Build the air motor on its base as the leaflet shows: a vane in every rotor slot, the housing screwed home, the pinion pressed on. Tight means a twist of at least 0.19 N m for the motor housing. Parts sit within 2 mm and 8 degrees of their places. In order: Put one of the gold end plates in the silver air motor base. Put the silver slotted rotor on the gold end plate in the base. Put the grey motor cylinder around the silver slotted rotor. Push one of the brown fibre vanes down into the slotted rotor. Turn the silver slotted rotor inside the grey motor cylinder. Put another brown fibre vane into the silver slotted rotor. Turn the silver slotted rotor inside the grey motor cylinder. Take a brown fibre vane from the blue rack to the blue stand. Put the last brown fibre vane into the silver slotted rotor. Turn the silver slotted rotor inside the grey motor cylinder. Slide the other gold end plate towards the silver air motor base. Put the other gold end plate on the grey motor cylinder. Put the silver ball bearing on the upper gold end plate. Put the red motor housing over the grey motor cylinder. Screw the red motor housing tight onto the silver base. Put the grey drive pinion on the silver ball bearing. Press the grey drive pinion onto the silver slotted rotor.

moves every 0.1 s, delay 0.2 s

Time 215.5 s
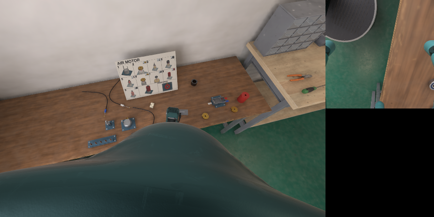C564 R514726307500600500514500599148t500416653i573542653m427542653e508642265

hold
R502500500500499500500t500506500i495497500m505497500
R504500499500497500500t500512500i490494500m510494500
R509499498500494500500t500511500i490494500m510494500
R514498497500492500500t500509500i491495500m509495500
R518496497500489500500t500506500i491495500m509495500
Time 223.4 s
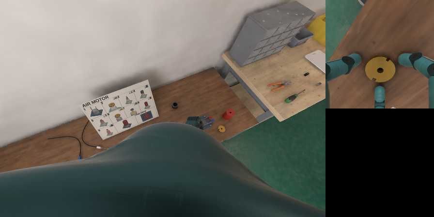C564 R555732300500600501444499583068t500458652i537521652m463521652e516641265

R499501499t500505500i496498500m504498500
hold
Rt500505500i496498500m504498500
Rt500505500i496498500m504498500
Rt500505500i496498500m504498500
R500500500t500505500i496498500m504498500
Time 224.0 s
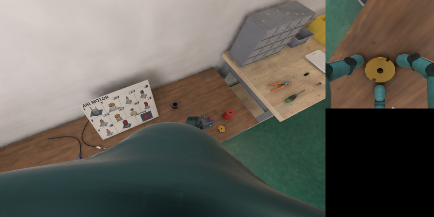C564 R555732299500600500444500583060t500462653i533519652m467519652e516641264

Rt500505500i496498500m504498500
Rt500505500i496498500m504498500
Rt500505500i496498500m504498500
Rt500500499i501500500m501500500
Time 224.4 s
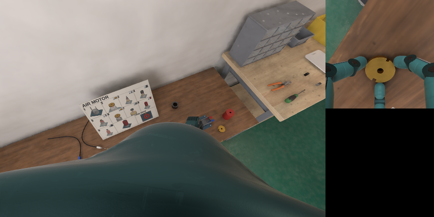C564 R555732299500600500444500583049t500468653i529517652m471517652e516641264

Rt500505498i494497498m506497498
Rt500510496i488493495m512493495
Rt500515495i483490493m517490493
Rm516491494
R500499500
R499497500t500511496i486492495m513493495
R499494500t500504499i495497499m505497499
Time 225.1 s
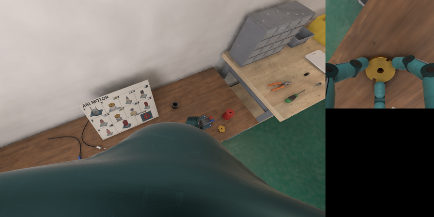C564 R555732299500600500444500583043t500471652i527515652m474515652e516641264

R500491500t500502499i494497498m505497498
R501488500t500503499i493496498m506497498
R500489499t500505498i492496497m507496497
R500492499i491495496m508495496
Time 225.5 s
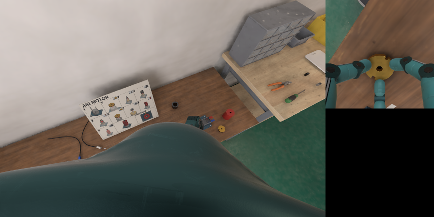C564 R555729299500600500444500583035t500476651i523513651m478513651e515642263

R500495500t500506498i490494496m509495496
Rt500507497i489494495m510494495
R500499500t500508497m511494495
hold
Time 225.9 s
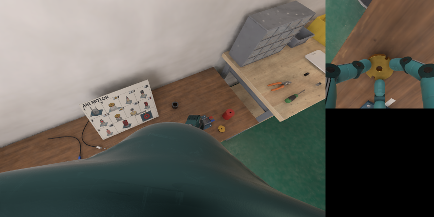C564 R555726299500600500444500583034t500476651i523513651m478513651e514642261

hold
R500505500
R500509500
R500509500
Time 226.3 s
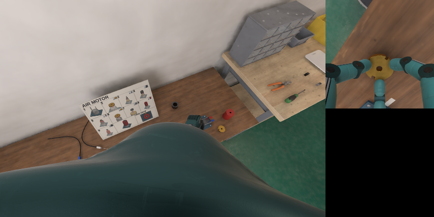C564 R555726299500600500444500583034t500476651i523513651m478513651e514642261

R500506500
R500503500
hold
hold
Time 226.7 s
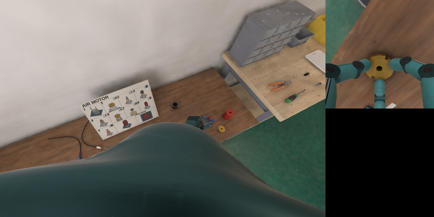C564 R555729299500600500444500583034t500476651i523513651m478513651e515642262

hold
R500497500
R500493500
R500488500
R497485500500499500500
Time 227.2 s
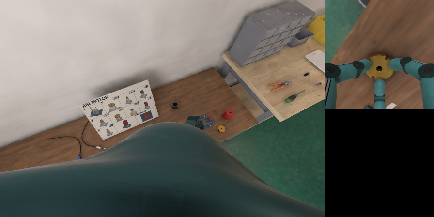C564 R555729299500600500444500583034t500476651i523513651m478513651e515642262

R490485504500495500500
R482486508500490500500
R475490511500486500500
R470493512500483500500
